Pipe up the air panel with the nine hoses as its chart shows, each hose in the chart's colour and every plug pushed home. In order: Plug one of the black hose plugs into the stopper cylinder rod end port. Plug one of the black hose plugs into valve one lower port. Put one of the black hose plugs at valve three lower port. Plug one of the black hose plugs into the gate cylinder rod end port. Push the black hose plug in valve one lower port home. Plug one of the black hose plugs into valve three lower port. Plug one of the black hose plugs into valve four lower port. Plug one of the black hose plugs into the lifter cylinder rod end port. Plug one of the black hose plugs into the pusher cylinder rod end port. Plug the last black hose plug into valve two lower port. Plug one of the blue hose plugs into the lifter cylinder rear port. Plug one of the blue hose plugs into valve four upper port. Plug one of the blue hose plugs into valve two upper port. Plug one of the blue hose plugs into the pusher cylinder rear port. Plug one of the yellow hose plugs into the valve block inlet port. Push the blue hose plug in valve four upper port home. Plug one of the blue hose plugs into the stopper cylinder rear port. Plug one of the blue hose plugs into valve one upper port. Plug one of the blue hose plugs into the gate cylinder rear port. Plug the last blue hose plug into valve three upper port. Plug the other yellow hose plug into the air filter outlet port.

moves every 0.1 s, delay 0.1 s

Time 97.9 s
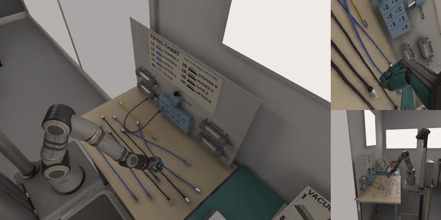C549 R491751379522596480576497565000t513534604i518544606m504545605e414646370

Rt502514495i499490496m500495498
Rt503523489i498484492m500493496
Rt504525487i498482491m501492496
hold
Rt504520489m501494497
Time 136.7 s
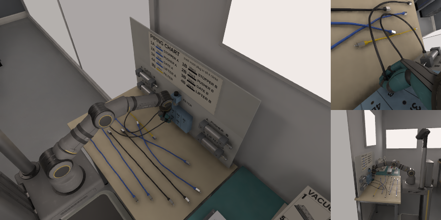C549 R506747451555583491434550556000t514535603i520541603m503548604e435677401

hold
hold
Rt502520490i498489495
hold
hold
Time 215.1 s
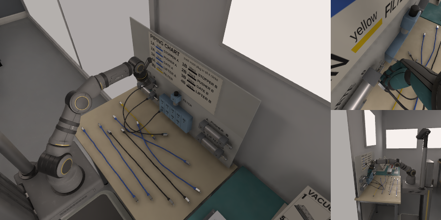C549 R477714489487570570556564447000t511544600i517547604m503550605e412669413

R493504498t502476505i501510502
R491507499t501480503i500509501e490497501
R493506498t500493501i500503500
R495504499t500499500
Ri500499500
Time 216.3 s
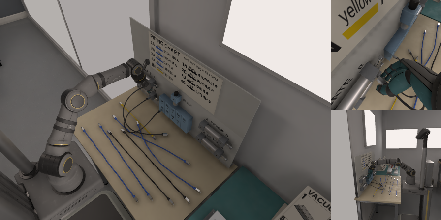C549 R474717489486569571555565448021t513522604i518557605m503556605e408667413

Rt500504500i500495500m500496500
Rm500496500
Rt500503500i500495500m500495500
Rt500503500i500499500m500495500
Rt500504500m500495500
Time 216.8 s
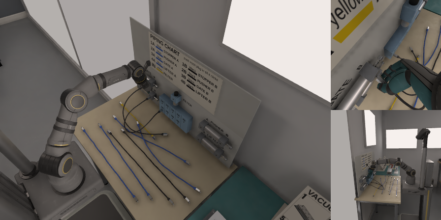C549 R474717489484566574553569450012t513526604i518552606m503551605e409665411

Rt500499500m500495500
Rt500503499i500496499m500499499
Rt500509497i500492497m501498498
Rt501515495i499488496m501497497
Rt501516495m501495498
Rt501515495
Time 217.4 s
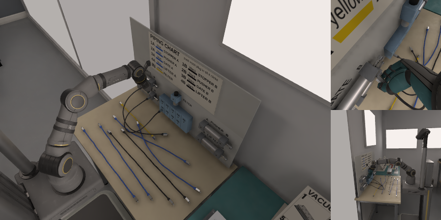C549 R473717489484566574553569450009t513528604i518551605m504549605e409665411

R501499499t501514495
R501499498m500495498
R502499498
R502499498
R502499498
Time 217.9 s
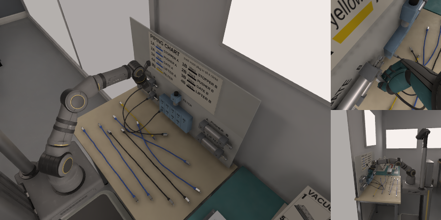C549 R474717488484566574553569450008t513529604i517550605m504549605e409665411

hold
hold
hold
hold
R501498498
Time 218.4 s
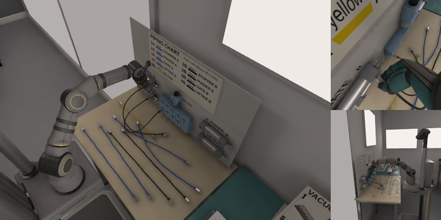C549 R474717488484566574553569450008t513529604i517550605m504549605e409665411

hold
hold
hold
hold
Rt502518493i500487495m500494497
Rt504528487i499480491m500490495
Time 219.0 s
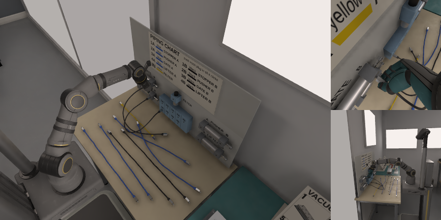C549 R474716488484566574553569450008t513529604i517550605m504549605e409665411

R502499499t505531483i499478489m500489494
R502499500t505532483i498477489m501488494
R503498502
R503499502
R504498503i499476488
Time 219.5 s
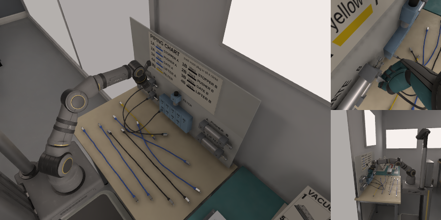C549 R474716488483566573553569450007t513530604i517550605m504548605e409666411

R505498503
R505498504
R505498505501500500500
R506498505
R506498505
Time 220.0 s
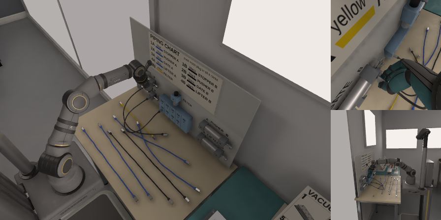C549 R475716489483566573552569450007t513530604i518550605m504548605e411667412

R505497505
R506497505
hold
hold
hold
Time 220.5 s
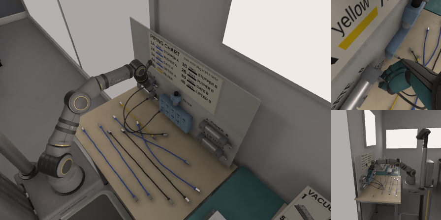C549 R475716489483566573552569450007t512530604i518550605m504549605e411668413

hold
R504498503
R503499501
R502499500
R501499498
R500499498
R499499497
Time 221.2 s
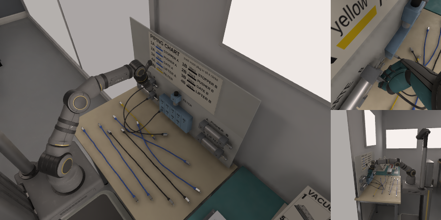C549 R475716489483566574552569450007t513530604i518550605m504548605e411667412

hold
hold
Rt503532482m500489495
hold
hold
Rt501517493i498488495m499494497
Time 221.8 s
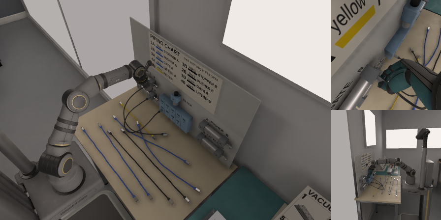C549 R475716489483565574553569451007t514530604i519550605m505548605e410666412

R501498498t500500501i500499500m500499500
R501497497t500499500i500501500m500501500
R501495494t500499500i501501500m501502500
R500493491t500499499i500502499m500502499
R500491488t500498499i500502499m500502499
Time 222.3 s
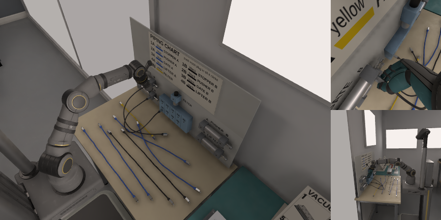C549 R475716488483565574553569451012t514527605i519552606m505550605e409665411

R499490486t500495500i500505500m500505500
R499490487t499496500i499504500m499505500
R499493490
Rm499502500
hold
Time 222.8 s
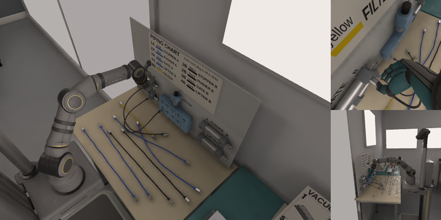C549 R474712484484565574553569451020t513523604i518556605m504555605e408662408

hold
hold
R502500494499500500500
R503502489499501500500
R506509483497502499500
R509517478496502499500
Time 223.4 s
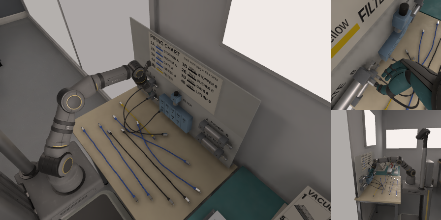C549 R475713481484566573553569450021t513523604i518556605m504556605e407660407

R512526473494503498500
R514530471493503498500
R516533471494503498500
R519533474495502499500
R522533477
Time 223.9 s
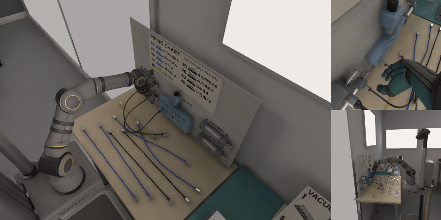C549 R479722472488571569552564443021t513523604i518556605m504556605e407660407

R524532481498501499500
R525531484
R524530486
R521527490
R516523494
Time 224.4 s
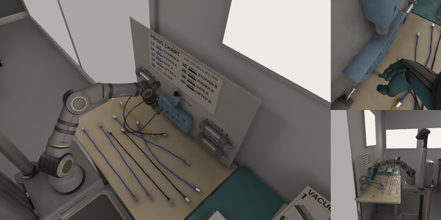C549 R489735464489573567552562441021t513523604i518556605m504556605e413664408

R511518500
R506513504500500500500
R503511507
R501510508
R500509508
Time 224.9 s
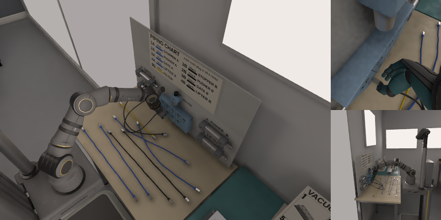C549 R493743465489574567552561441021t513523604i518556605m504556605e417670411

R500508507
R500506505
R501504504
hold
hold
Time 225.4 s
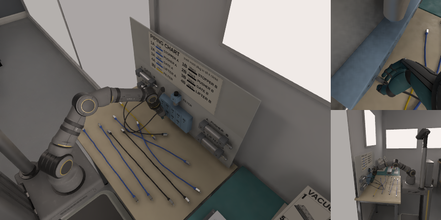C549 R493746467489574567552561441021t513523604i518556605m504556605e418671412

hold
hold
hold
hold
R499500500
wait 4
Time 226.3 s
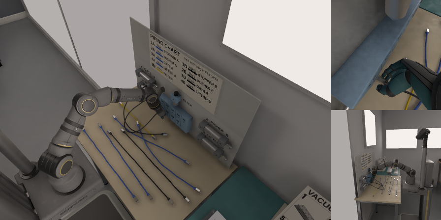C549 R493746468490574567552561441021t513523604i518556605m504556605e418672412

R501499500496500496500
R501498501492500493500t500507499i500496499m500498500
R500498502492500493500t500501500i500499500m500499500
Rt500503501i500497501m500496501
R500499500t500502501i500498501m500496501
Ri500496500m500495500
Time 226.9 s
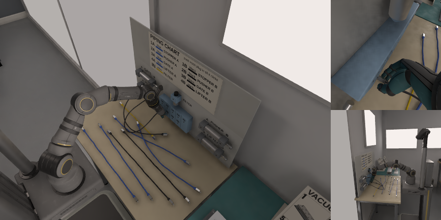C549 R493746468495579561556553436016t513525604i518554605m504554605e415673414

Rt500505500i500494500m500499500
Rt500505500i500494500m500500499
Rt500503499i500498499m500498499
Rt501514495i499490496m500493498
Rt503526487i499481491m500489496
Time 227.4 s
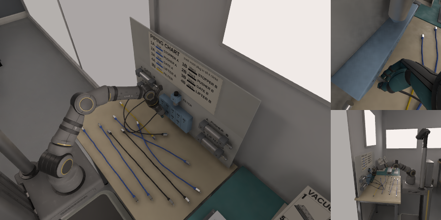C549 R493746468495579561556553436011t513528605i518551606m504552605e415673414

Rt504533481i499476488m501487494
Rt504532482m501488494
Rm501487494
Ri498476488
hold
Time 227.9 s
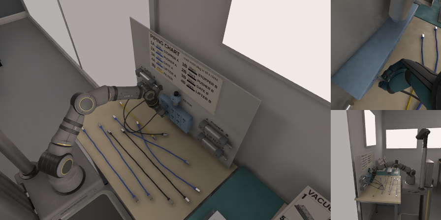C549 R493746468495579561556553436007t513531604i517551605m504550605e415673415

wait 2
R501499500
R501499501
R502499501
R503498502
R503498503
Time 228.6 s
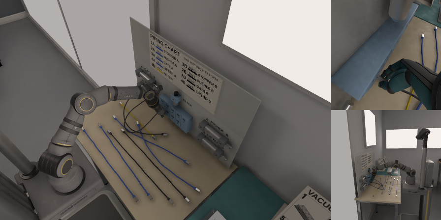C549 R493746468495579561556553436007t513531604i519551605m505551605e415673415

R504498504
R504498505t506531483i497476488m499486493
R504498505
R505498506
hold
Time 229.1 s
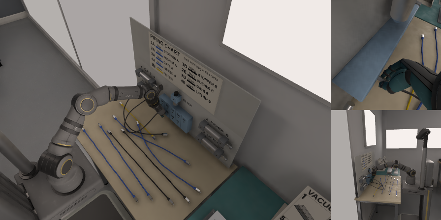C549 R493746468495579561556553436007t512531604i518551605m503550605e416674415

R505498505
R505499505
hold
Rt506531482i499476488m502487494
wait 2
R504499505
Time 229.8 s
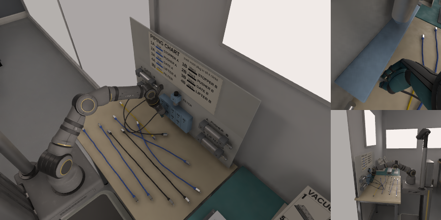C549 R494746469494579560556553436006t510532603i517551605m501551605e416675415

R504499506
R503499507
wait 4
R503499505
R502500504
R501500502
R500500501
R499500500
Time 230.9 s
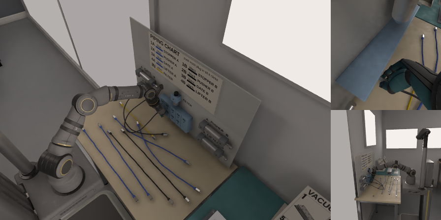C549 R493746469495579561556553436006t511532603i517551605m501551606e416674415

R499500499
hold
R499500500
hold
hold
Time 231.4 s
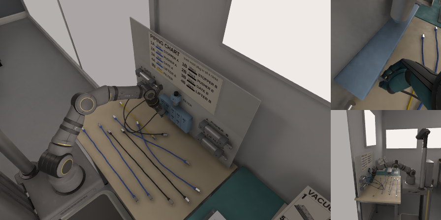C549 R493746469495579561556553436006t512532603i517551605m502550605e415673415

R499500499
R499500498
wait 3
Rt502524488i500481492m502491496
R500500499t500509497i500493498m501497499
R500498498t500499500i499500500m500501500
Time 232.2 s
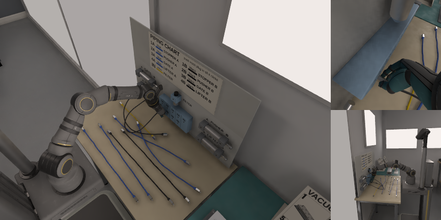C549 R493746468495579561556553436006t513531604i521551606m502550606e415673415

R500495497t499499500i496502500
R499492493t500498500i499502500m499501500
R498489489i499502499m499502499
R498487488t500494500i499505500m500505499
R498488488i499504499
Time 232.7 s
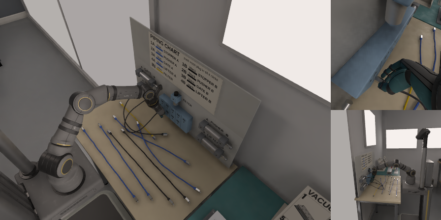C549 R493744466495579561556553436012t513529604i518554605m501553606e414671414

R499492491i500501500m502503500
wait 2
Rm501499500
Rt500499501
hold
R500499499
R499496496500498500500
